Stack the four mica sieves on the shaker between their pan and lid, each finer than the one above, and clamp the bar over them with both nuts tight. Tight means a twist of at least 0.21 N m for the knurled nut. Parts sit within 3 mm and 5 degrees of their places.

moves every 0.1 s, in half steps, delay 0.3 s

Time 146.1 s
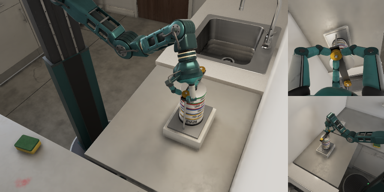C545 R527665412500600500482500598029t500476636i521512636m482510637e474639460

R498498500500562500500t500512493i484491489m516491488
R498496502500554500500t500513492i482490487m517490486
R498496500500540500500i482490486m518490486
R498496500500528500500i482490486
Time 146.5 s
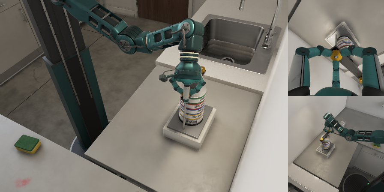C545 R527666412500600500524500597023t500480634i518511634m484509635e478633460

R498496500500522500500t500513492
R498496500500520500500
R498498500500494500500
hold
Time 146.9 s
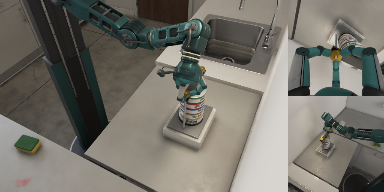C545 R527666412500600500548500588023t500480634i518510634m484509635e480627459

hold
hold
hold
Rt500508496i489494493m511494493
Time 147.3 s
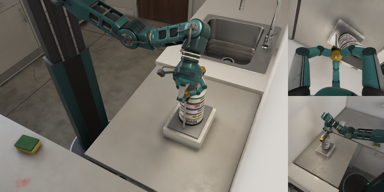C545 R527666412500600500547500588023t500480635i518510634m484509634e480627459

Rt500501500i498499500m502499500
Rt500499500i501500500m499500500
Rt500498500
R500490500t500498499i501501499m499500499
R498480502500498500500t500498499i502501499m499501499
R493470505500488500500t500492500i507504500m492505500
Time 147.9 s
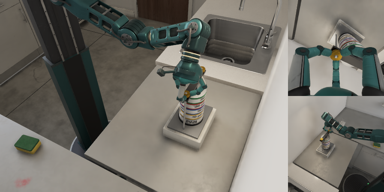C545 R527665412500600500547500588025t500479636i519511635m483510636e480626459

R484472512500476500500t500491502i508505502m490506502
R476472515500468500500
R469476518500462500500
R467480518502460500500
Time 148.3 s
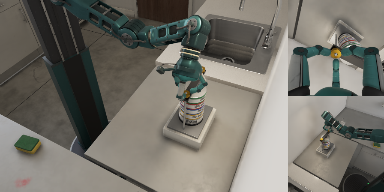C545 R526661413500600500542500591036t500473635i523513635m478513635e480628460

R468484516502460500500
R470486512500464502500
R476490511500470502500
R487496508500482500500
